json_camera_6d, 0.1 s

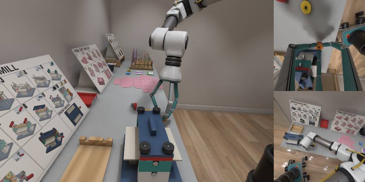R 107 102 568, -14 98 17, 88 20 -44, 22, tips 0 -16 197, 15 10 198, -16 6 198. Base. Camera 364, 5 -92 -38
{"arm": {"position": [0.107, 0.102, 0.568], "rotation": [0.461, -0.087, 0.883, 0.876, 0.202, -0.437], "gripper": 0.022, "thumb": [0.000, -0.016, 0.197], "index": [0.015, 0.010, 0.198], "middle": [-0.016, 0.006, 0.198]}, "base": [0.000, 0.000, 0.000]}

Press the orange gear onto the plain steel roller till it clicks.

{"arm": {"position": [0.096, 0.097, 0.573], "rotation": [0.667, 0.099, 0.738, 0.735, 0.077, -0.674], "gripper": 0.007, "thumb": [0.000, -0.002, 0.192], "index": [-0.005, -0.003, 0.189], "middle": [0.006, -0.003, 0.189]}, "base": [0.000, 0.000, 0.000]}
